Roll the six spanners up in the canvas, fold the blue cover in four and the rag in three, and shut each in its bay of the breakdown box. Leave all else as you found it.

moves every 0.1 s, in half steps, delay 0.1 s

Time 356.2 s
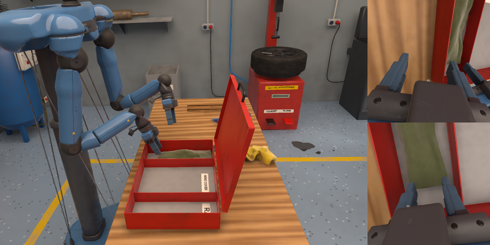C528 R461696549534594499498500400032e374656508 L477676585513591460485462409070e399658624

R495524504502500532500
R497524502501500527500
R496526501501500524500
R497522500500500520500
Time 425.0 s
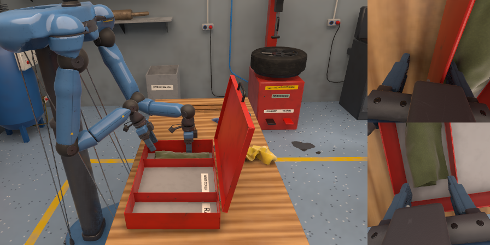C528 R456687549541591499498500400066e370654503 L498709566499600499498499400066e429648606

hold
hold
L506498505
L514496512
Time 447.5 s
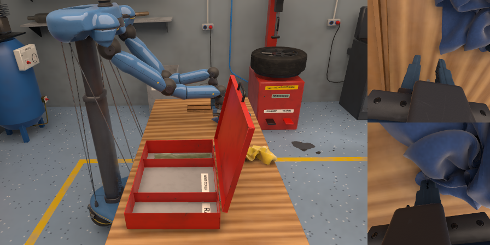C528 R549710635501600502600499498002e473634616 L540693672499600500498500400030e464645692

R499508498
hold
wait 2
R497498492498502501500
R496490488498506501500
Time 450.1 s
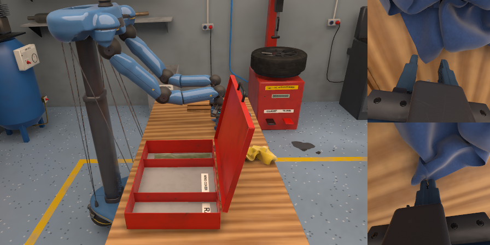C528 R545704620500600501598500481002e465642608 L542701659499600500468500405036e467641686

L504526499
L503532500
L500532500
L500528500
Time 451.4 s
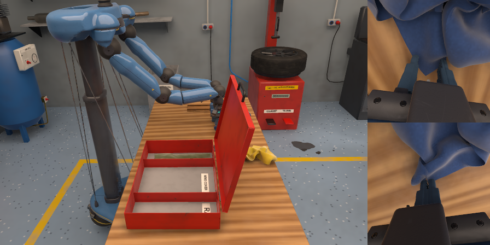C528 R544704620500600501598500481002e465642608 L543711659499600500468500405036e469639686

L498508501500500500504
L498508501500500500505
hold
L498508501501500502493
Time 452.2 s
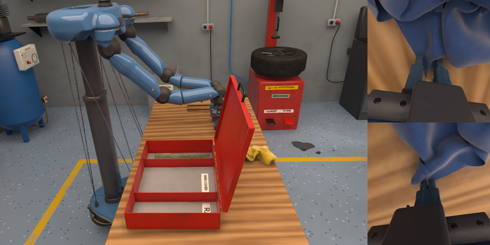C528 R544704620500600501598500481002e465642608 L543711659500600500468500405019e468640686

hold
L497508502501500502495
hold
hold
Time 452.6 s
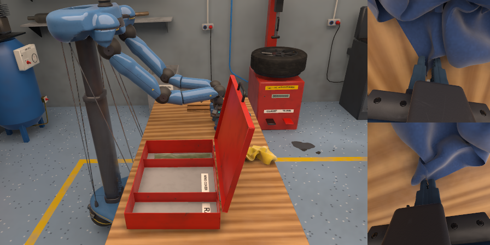C528 R544704620500600501598500481002e465642608 L543711659500600500468500405015e468640686

hold
L497508502501500502494
hold
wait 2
L497508502500500503495
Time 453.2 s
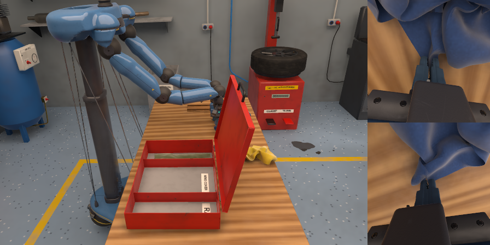C528 R544704620500600501598500481002e465642608 L543711659500600500468500405008e468640686

hold
hold
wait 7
R499490498500504500500 L497498502500504500500
R495480494500508500500 L497486502500512500500
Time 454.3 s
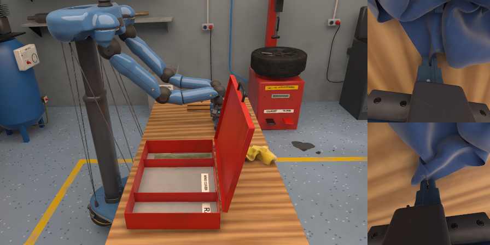C528 R544704620500600501598500481002e465642608 L543711659499600500468499405002e469639686

R489474486500512500500 L495474504500518500500
R482472481500514500500 L491466507501520502500
R478470474500516500500 L486460511501524502500
R475470468500518500500 L483458514500526500500
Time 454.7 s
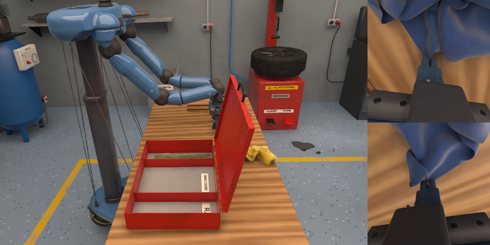C528 R542698617500600501596500471002e462646606 L541705661499600500455499411002e466642687

R475472464500518500500 L482460516500528500500
R475474464500518500500 L481464518500528500500
R473476465501518502500 L479466519500526500500
R473478465501518502500 L478466520500526500500
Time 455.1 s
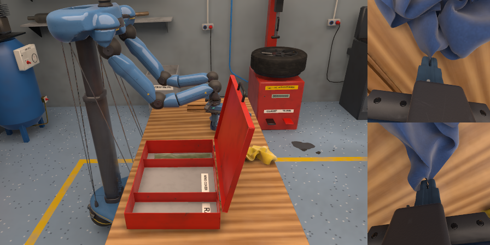C528 R537692610501600501591500459002e458649603 L538697664499600500439500421002e462646689

R475482468498516501500 L479468516501524502500
R478484472498514501500 L483474514501520502500
R483488478500512500500 L487482510500516500500
R490490487500508500500 L491490507500512500500
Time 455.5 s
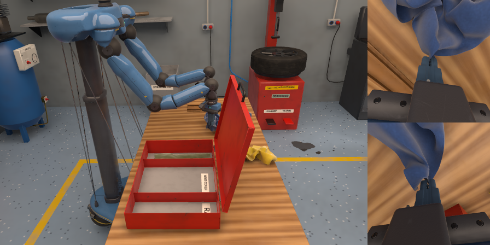C528 R531688603500600501586500448002e454651600 L533690668499600500426500433002e459648691

R495494494 L494494505
hold
hold
hold
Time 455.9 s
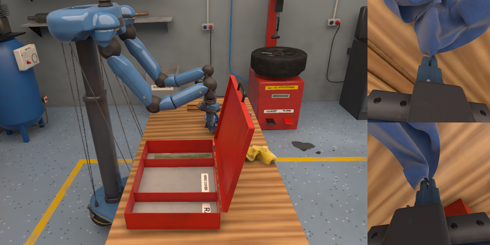C528 R530687601500600501584500445002e453652600 L532688669499600500422500437002e458649692

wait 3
L500500500
hold
R501498494500506500500 L502498503
R505500486500514500500 L503496508500496500500
R508500478500520500500 L506496511500492500500
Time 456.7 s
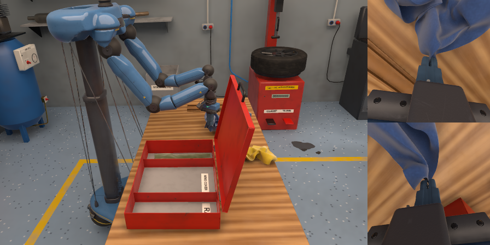C528 R530687600500600501582500443002e453652599 L532688669499600500422500437002e458649692

R509500473500524500500 L508496517500490500500
R508498474500522500500 L508496517500492500500
R507498479500518500500 L506496511500494500500
R506500488500510500500 L502496506
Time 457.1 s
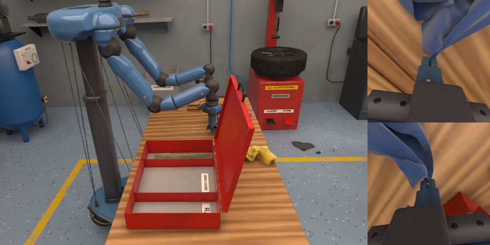C528 R533687594500600501570501429002e456650597 L534688672499600500427499432002e460648693

R501500494 L501498504
hold
hold
hold
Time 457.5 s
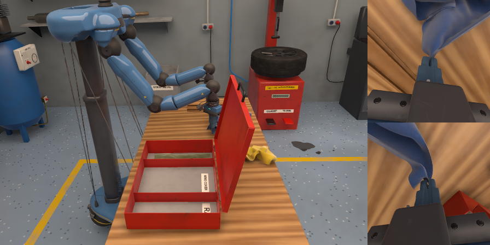C528 R533687593500600501570501428002e456650597 L534687673499600500427499431002e460648693

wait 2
R500496500 L500496500
R500486500e500488500 L500486500e500488500
R499472498e500472500 L500472500e500472500
R499458498e500462500 L498458501e500460500
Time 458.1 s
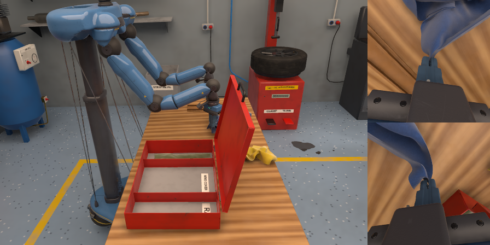C528 R533683593500600501570501428002e456647597 L534684673499600500427499431002e460645693

R499450498e503458500 L498448501e502458499
R500450500e503458500 L498450501e502458499
R500458500e500460500 L498460501e500460500
R500462500e498462501 L498464501e500460500
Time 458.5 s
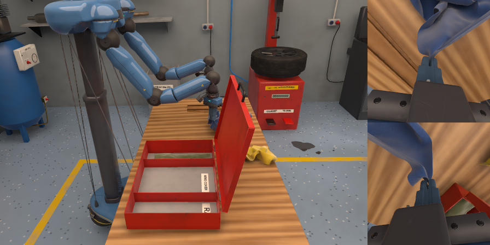C528 R533674593501600501570501428002e456640597 L534674673499600500427500431002e460638693

R500460500e500460500 L500460500e500460500
R499460498e500460500 L500458500e500460500
R499460498e500460500 L500460500e500460500
R499460498e500460500 L498462501e500460500
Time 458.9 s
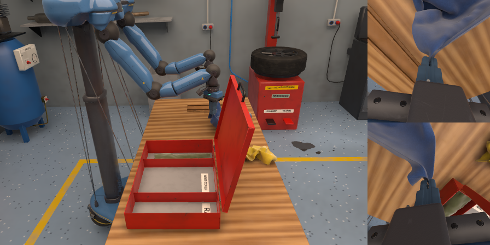C528 R533665593500600501570501428002e456631597 L534666673499600500427499431002e460629693

R500464500e498460501 L498464501e498460501
R500474500e496464501 L498474501e496464501
L500488500
hold
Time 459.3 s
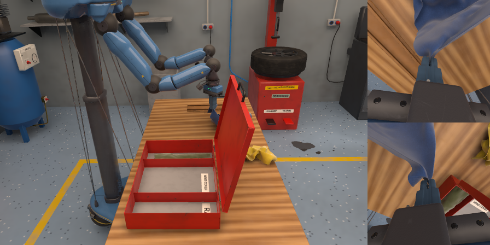C528 R533658593501600501570501428002e456622597 L534659673499600500427499431002e460620693

hold
hold
hold
hold
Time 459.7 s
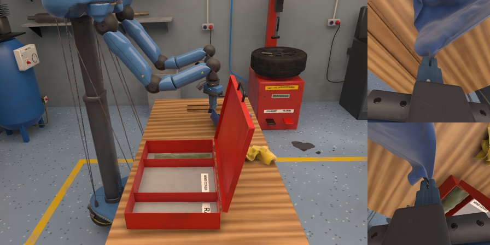C528 R533659593500600501570501428002e456622597 L534659673499600500427499431002e460620693

hold
hold
hold
hold
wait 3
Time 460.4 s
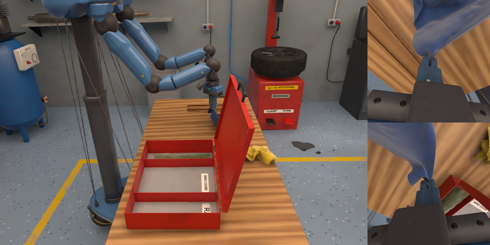C528 R533659593500600501570501428002e456622597 L534659673499600500427499431002e460620693

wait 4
B494499500
B481499499
B466500499
B455500498
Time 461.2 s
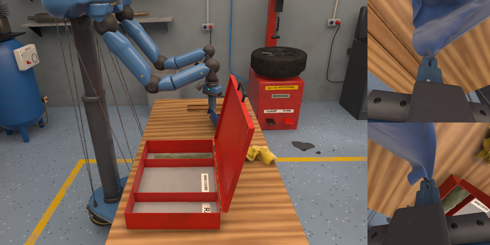C528 R529660593500600501570501428002e448622597 L531660672498600500427499432002e452620693

B449500498
B448500498
R497496500 B455500499
B467500499
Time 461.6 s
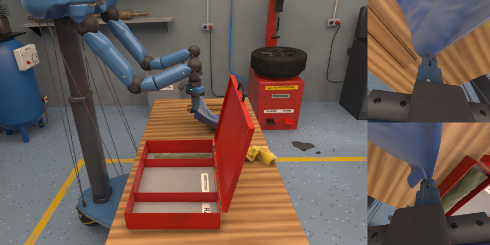C528 R506658593501600501569500428002e430622597 L508658672500600500427500432002e435620693

L516508501 B483500499
hold
hold
hold
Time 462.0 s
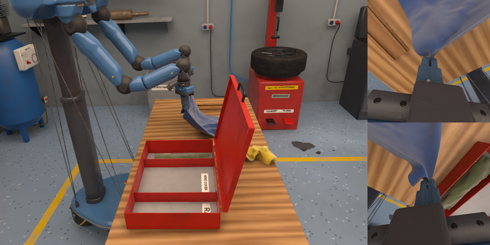C528 R497658593501600501569500428002e421622597 L499658672500600500427500432002e426620693

hold
R490494500499502498500
R490494500
hold
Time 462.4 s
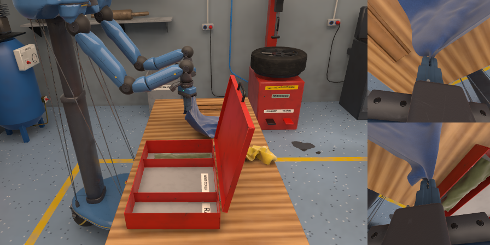C528 R498659593500600501569500427002e421622597 L501659672499600500427499432002e426620693

hold
hold
hold
hold
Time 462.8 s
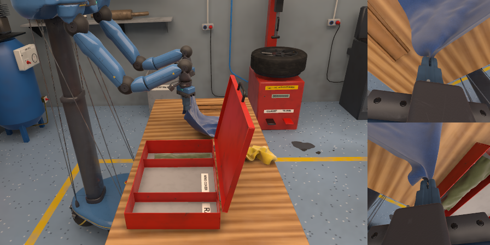C528 R498659593501600501569500427002e421622597 L500659672499600500427499432002e426620693

hold
hold
hold
hold
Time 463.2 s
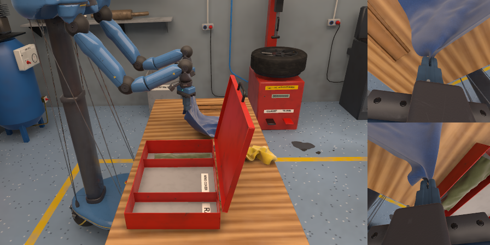C528 R498658593501600501569500427002e421622597 L500659672499600500427499432002e426620693

hold
hold
hold
hold
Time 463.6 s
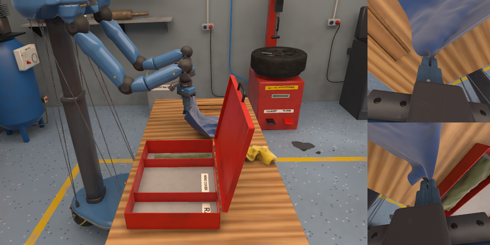C528 R498659593501600501569500427002e421622597 L500659672499600500427499432002e426620693

R482506504 L482508504
R466516506 L466520509
R454526506 L453530514
R445534505 L445534517
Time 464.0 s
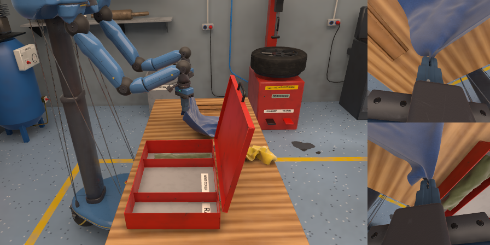C528 R494661594501600501568500427002e417624597 L497661673499600500427499432002e422623694

R438540508 L436544519
R433542509 L431552518
R432544507 L428554515
R434546503 L430552514
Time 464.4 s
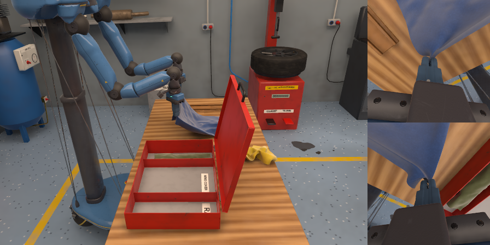C528 R479670596501600501569500427002e399632598 L481672677499600500427499432002e404632699

R435550505 L431552513
R434554506 L433552512503498500500
R432554507 L434554513
R434556506 L434556516
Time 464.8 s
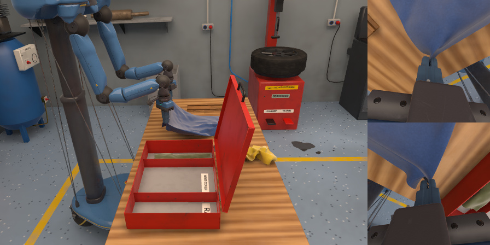C528 R466680597501600501569501427002e387636599 L468683678499600500427500432002e392635702

R436558502 L435558515
R437558501 L436560512
R446558499 L440558511
R452556497497498500500 L445556510
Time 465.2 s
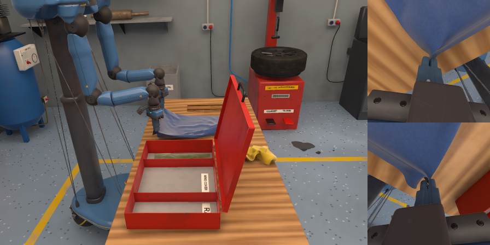C528 R452693598501600501569501427002e372637600 L454695681499600500427500432002e378637706

R462548497 L456550509
R472540497 L468540507
R479530496500502500500 L478530507
R488520497 L485520507
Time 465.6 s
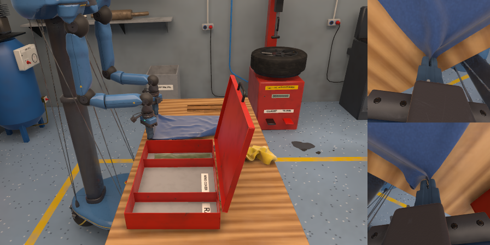C528 R443704599501600501570500428002e363637600 L444706681499600500427500432002e370637709

R494510495 L492510503
hold
L499502506503498500500
R502500496 L499502506
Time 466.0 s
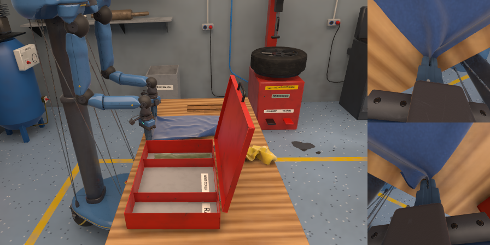C528 R441706599501600502569501428002e362637600 L442708682499600500427500432002e368637710

hold
R502502496497500500510
R502508496
R502514496498502501519
hold
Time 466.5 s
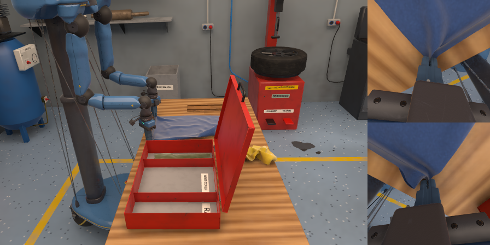C528 R441708599501600501570501428005e362637600 L442709682499600500427500432002e368637710

hold
hold
R501500502499500498509
hold
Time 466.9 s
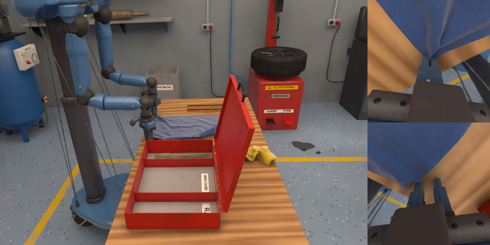C528 R442708598501600501569500428030e363637600 L442709682499600501427500431002e368637710

R500498500500500500504
R502482499502504499500
R505462496502508496506
R507448499504512495500
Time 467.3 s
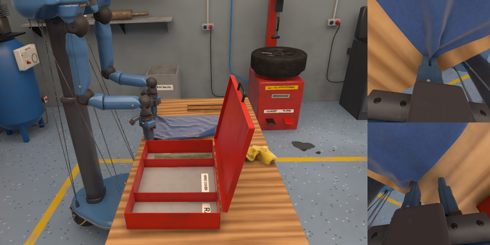C528 R442704598502600501567500426040e362637600 L442709682499600501427500431002e368637710

R511438501505516494507
R517430502504520492500
R522424506504520492508
R527424515507520492500
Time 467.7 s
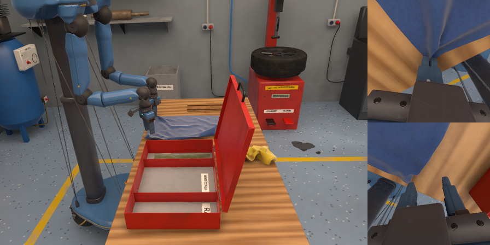C528 R446689599509600504555498417055e361637600 L442709682499600501427500431002e368637710

R530424519507520492507
R530420519504520492500
R530420519504520492505
R529430518505518494500
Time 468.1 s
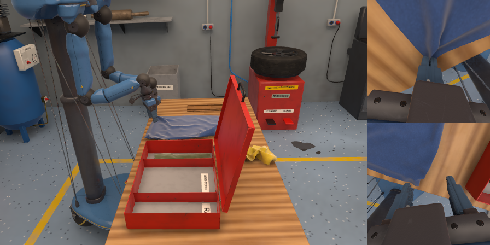C528 R452673602515599506543499410067e365637600 L442709682499600501427500431002e368637710

R524444514505514494503
R520458512504512495500
R517468512502508496500
R508482507502504499500
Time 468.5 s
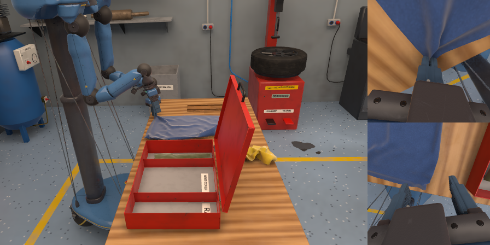C528 R457661606521598507533500406070e373637600 L442709682499600501427500431002e368637710

hold
R500500500
hold
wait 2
R481512502498494504500
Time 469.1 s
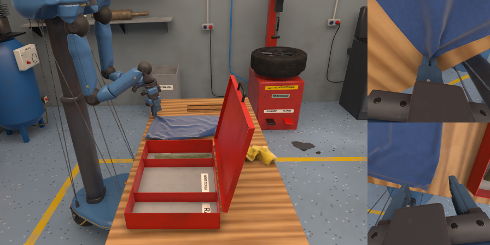C528 R457660606521598507532500405070e373637600 L442709682499600501427500431002e368637710

R460528504498488507500
R445542505496482508500
R437552504493480511500
R438554502494480512500
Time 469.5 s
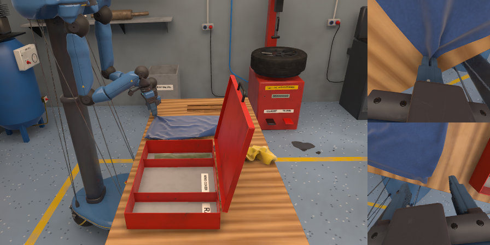C528 R446669607513599506544499410070e363637599 L442709682499600501427500431002e368637710

R444550500496480511500
R454540500496484508500
R467530500498488507500
R483516501498494504500
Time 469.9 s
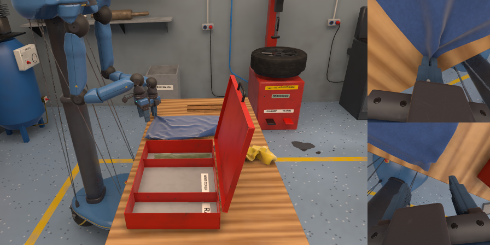C528 R437678607507600504554500416070e356636598 L442709682499600501427500431002e368637710

hold
hold
hold
R510496497500504500500 L501504502500500500515
R525492496502510499500 L500508503500500500524
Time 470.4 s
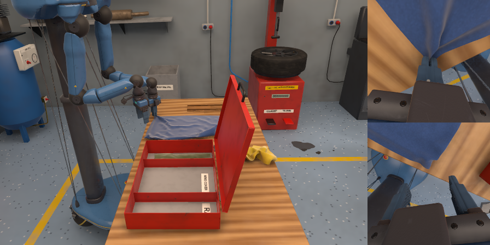C528 R436679607505600503555500417070e355636598 L442709682499600501427500431002e368637710

R536492495502514496500
R541490494501516494503 L498502501500498500526
R546486494501518494500 L493498508
R551482493502520496500 L488490514
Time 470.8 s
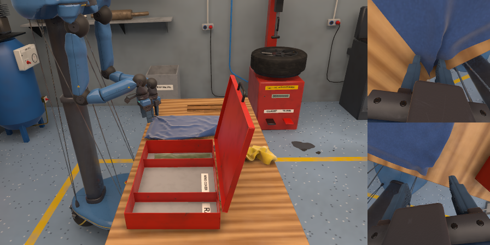C528 R444677606509600504545499411070e362637599 L442710683499600501428500431034e367637710

R549482492502520496500 L491474512
R548482493501520494494 L503456508500502500504
R549480495501520494500 L524442502
R552478495501522494493 L540434496500504497500
